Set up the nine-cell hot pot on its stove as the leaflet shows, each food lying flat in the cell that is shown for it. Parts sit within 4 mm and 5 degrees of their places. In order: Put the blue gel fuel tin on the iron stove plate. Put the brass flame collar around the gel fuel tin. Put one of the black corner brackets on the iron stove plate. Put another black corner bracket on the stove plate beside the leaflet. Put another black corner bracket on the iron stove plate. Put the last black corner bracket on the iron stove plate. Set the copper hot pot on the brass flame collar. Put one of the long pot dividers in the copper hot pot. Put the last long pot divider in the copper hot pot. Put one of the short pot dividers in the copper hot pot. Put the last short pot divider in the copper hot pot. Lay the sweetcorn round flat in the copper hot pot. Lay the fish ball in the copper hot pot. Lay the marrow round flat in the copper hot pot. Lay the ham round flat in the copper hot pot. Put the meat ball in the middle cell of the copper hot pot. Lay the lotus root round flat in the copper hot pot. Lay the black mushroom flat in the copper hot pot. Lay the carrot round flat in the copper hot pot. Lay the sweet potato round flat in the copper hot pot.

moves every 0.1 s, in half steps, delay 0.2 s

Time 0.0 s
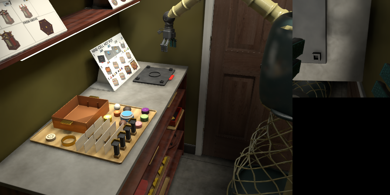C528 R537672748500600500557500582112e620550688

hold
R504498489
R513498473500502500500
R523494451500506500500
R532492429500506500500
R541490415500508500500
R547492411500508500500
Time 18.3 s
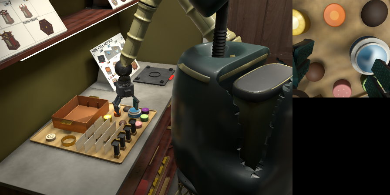C528 R468691568499600500591501541092e524527565

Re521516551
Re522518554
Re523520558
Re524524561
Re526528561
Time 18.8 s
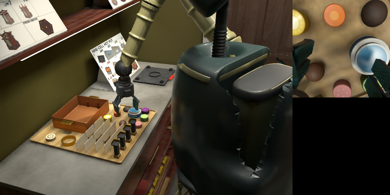C528 R468691568500600500591501541092e530530578

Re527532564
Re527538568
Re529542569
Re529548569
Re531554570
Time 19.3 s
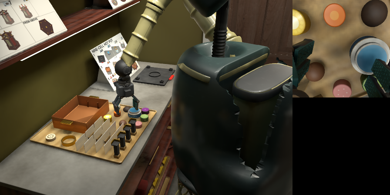C528 R469691568500600500591500541092e537538595

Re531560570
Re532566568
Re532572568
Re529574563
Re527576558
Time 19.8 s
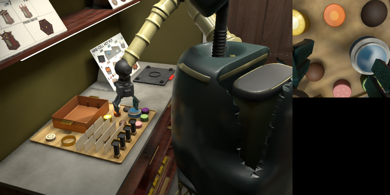C528 R468691568500600500591500541092e545553615

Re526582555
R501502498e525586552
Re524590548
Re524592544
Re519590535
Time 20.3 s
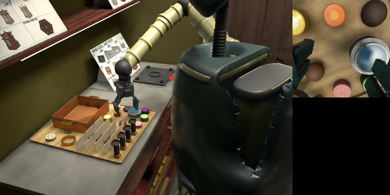C528 R469691568500600500591501541092e553575631

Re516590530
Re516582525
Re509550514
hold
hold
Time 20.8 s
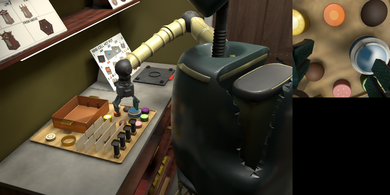C528 R469691568500600500591501541092e559599640

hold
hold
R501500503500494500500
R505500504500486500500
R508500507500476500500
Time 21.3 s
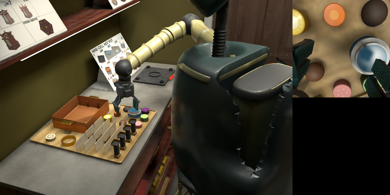C528 R469691568499600500591501541092e559601641

R511500511500470500500e512504502
R513500511501466498500e517506507
R513500510501464498500e517504507
R513498511500464500500e519502505
R515498512500464500500e521500506
